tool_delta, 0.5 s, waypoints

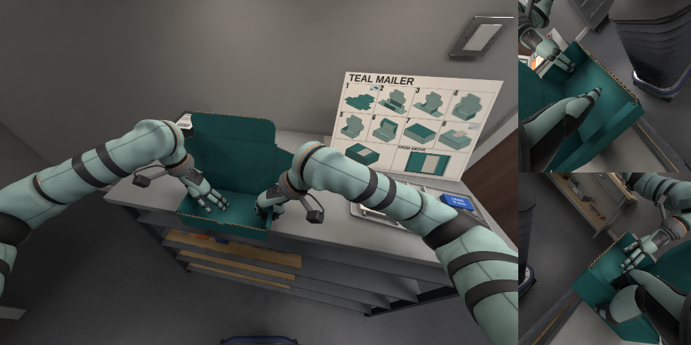R 32 401 232, 13 99 -3, -97 13 21, 4, tips 13 35 103, 16 51 103, 4 52 103. L -179 404 285, -36 93 6, -93 -36 12, 25, tips 47 -87 63, 22 -121 81, 3 -128 86. Base. Head 0 31. Camera 1270, 0 71 70, 100 0 0

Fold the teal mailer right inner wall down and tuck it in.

R499501500502500500496t503529483i501486495m500493496 L500501509494501501485i500500500m502513512 B500500500 E499500
